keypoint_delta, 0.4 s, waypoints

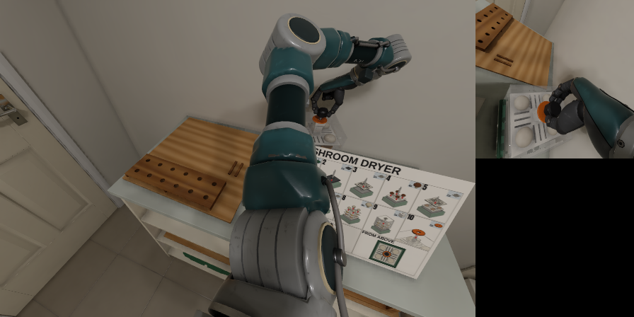R 301 346 577, 0 100 0, -76 0 65, 28, tips 16 26 124, 24 68 125, 6 69 125, -10 43 56, -22 42 50. Base. Head -68 45. Camera 614, 0 71 70, 100 0 0

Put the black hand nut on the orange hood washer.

R499504500490500510512500490t502518495i499491498m500491497r500500500l501499501 B500500500
